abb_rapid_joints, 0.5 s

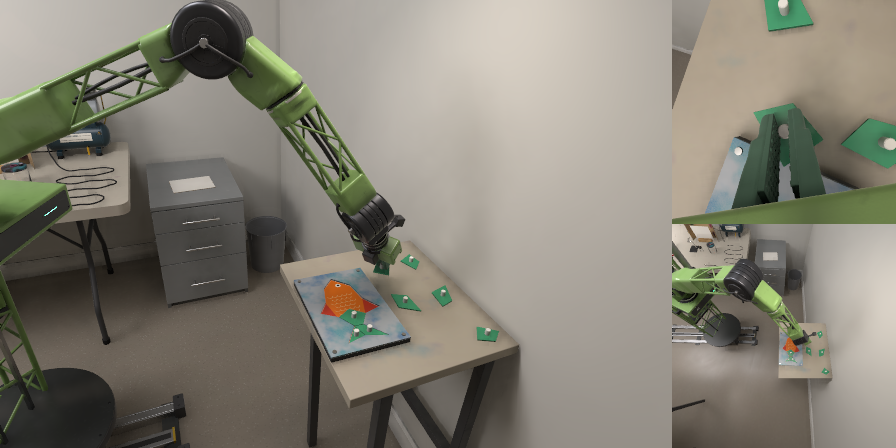R joints -2 60 84 59 32 74, 1052 147 51, 27 46 -84, 85 -53 -3, 10. Torso joints 735. Base. Camera 932 -793 695, -1 87 -49, 100 5 6
MoveAbsJ [-2.1,60.0,84.0,59.4,31.8,74.2], vmax, fine, tool0;
g_MoveTo 10.2;
Set_torso [734.5];
Set_base [0.0,0.0,0.0];

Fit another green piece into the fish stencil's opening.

MoveAbsJ [-2.7,57.0,91.1,60.5,19.2,91.1], vmax, fine, tool0;
g_MoveTo 0.4;
Set_base [-0.1,0.0,0.0];
